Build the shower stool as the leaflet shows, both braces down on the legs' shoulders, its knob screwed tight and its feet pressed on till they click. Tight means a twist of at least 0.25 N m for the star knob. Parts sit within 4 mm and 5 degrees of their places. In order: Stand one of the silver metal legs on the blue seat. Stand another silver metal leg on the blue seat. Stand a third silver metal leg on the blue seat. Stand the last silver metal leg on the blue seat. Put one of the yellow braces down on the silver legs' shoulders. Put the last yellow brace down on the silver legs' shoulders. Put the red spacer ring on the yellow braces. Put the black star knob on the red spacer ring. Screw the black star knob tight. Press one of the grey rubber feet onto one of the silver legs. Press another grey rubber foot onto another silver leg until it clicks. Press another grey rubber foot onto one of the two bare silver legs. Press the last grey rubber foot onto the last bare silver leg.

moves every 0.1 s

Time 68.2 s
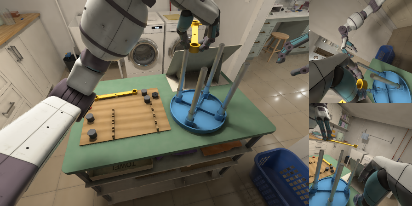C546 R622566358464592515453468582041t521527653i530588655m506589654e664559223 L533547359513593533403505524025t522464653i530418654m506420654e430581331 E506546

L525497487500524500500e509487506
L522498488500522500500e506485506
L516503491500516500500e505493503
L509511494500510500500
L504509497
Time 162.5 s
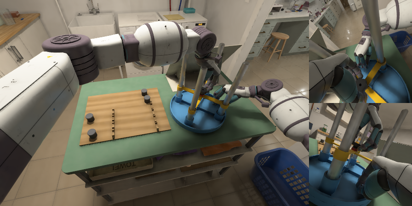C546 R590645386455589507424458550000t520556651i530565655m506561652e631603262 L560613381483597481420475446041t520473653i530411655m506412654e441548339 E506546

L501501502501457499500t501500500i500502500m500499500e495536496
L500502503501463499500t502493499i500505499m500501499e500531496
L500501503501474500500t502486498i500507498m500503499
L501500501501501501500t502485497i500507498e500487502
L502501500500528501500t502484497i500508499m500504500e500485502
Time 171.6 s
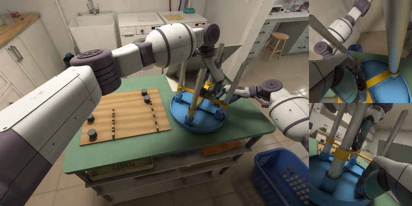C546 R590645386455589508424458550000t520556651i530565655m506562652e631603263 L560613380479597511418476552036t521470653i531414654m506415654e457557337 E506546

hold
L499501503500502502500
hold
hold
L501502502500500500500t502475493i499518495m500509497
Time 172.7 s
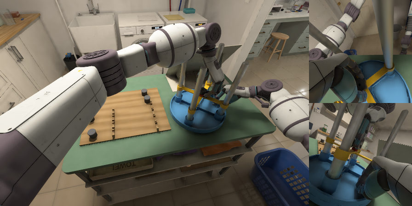C546 R590645386455589508424458550000t520556651i530565655m506562652e631603263 L560613380481597513428478565036t521470653i530414654m505415654e460558337 E506546

hold
Lt502477494i499516496m501507497
L500501502t501489498i499507498m500503499
L500501503501500502500t500501500i500499500m500500501
Lm500499500
L500501502t500501500
Li500500499m500499500
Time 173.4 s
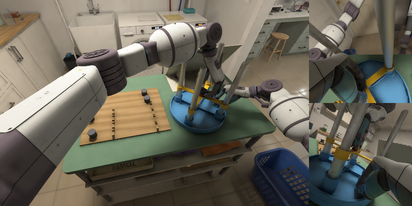C546 R590645386455589508424458550000t520556651i530565655m506562652e631603263 L560612380480597514428476565040t521472653i531411655m505413654e460557337 E506546

Lt500502500i500499500m500499500
Lt500505500i500495500m500494500
Lt500508500i499491500m500490499
Li499492500m500491500
L501502502i499497500m500496500
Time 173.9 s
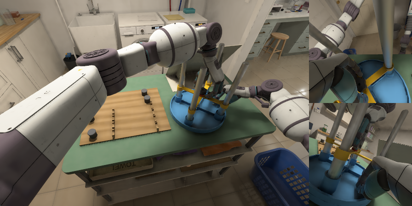C546 R590645386455589508424458550000t520556651i530565655m506562652e631603263 L560612381480597514428476565057t521480653i530402654m505402654e460557337 E506546

Li500501500
Lm500501500
hold
L501501502500499500500
L501501502500485500500
L502502503500465501500
L502503504500452500500e469502503
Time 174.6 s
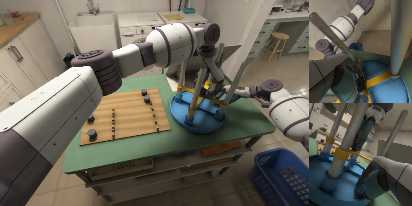C546 R590645386455589508424458550000t520556651i530565655m506562652e631603263 L560612381476597509416475548057t521480653i530404654m505403654e456558337 E506546

L502502504498449500500e468499502
L501501505497450499500e471497502
L501502505498452499500e474497501
L501502504500454499500e476497501
L501502504501454499500t500497500i500503500m500503500e482508499
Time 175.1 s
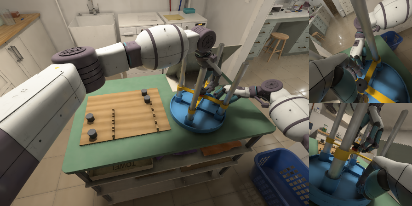C546 R590645386455589508424458550000t520556651i530565655m506562652e631603263 L561612381480597484412475460056t521480653i530404654m505403654e444556338 E506546

L500502504501453499500t500493500i500507500m500506500e487511498
L500502504501454499500t500490500i500510500m500509500e492505499
L500501503501463499500t500490500i500511500m500511500e497498500
L500502502500473500500t501500500i500501500m501500500
L501502503500485500500t502492499i500503499m501499500
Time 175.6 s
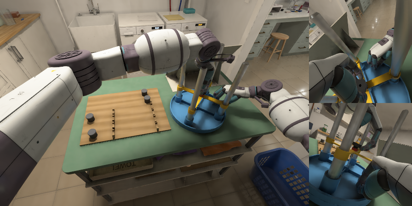C546 R590645387455589508424458550000t520556651i530565655m506562652e631603263 L561612381495597476453476415041t520474653i530413655m506412654e440558338 E506546

Lt503481496i499510497m500501499
Lt503474494i499514496m500506498
hold
L501502503500503501500t504472493i500518496m500507498
L502503502500518501500e497493501
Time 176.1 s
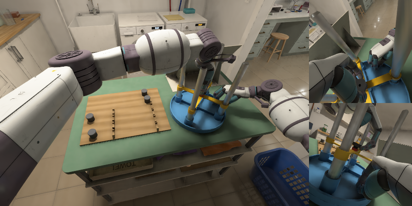C546 R590645387455589508424458550000t520556651i530565655m506562652e631603263 L561613381495597476454476415037t520471653i529414654m506415653e441558338 E506546

R500513500 L502503501500535500500
L502503501500545500500e502496501
L502503501499547500500e506497500
L501503500499547500500
R500512500 L501503500499547500500
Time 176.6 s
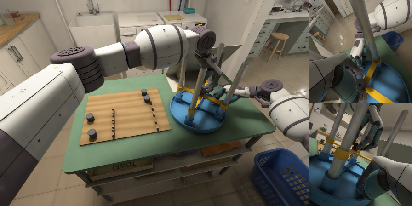C546 R590645387455589508424458550000t520556651i530565655m506562652e631603263 L561612381479597486409476466036t521471653i530414655m505415653e443556338 E506546

L500503500500548500500e523505499
L499503500501549500500
L498503500502551500500
L498504500501551501500e532498498
L498504501500544501500e530494498
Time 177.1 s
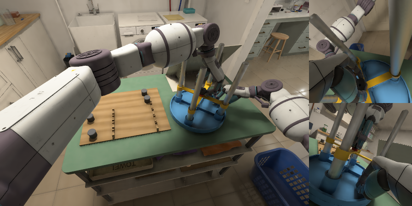C546 R590645386455589508424458550000t520556651i530565655m506562652e631603263 L560612380479597511419476554036t521470653i530413655m505415653e455558337 E506546

L498504502500526501500
L499503503
Lt501475493i499520494
hold
L501502502500500500500
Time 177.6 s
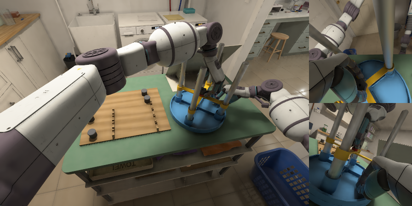C546 R590645387455589508424458550000t520556651i530565655m506562652e631603263 L560612380480597514428476565036t521470653i530413655m505415653e460556337 E506546

hold
hold
hold
L501502502
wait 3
Lt501479495i500515496m501505499
L500502503t500492499i500506499m500502500
L499503503500500501500t500501500i499500500m500499500
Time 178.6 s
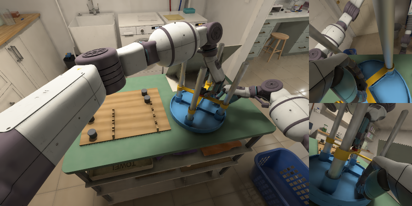C546 R590645386455589508424458550000t520556651i530565655m506562652e631603263 L560612380480597514428476565036t520470653i531413655m506414654e460556337 E506546

Li499500500
Lt500501500i500500499
Li500500499m500499500
Lt500502500i500498500m500498500
L500503503t500507500i500494501m500493500
Lt501508500i500491500m500490500
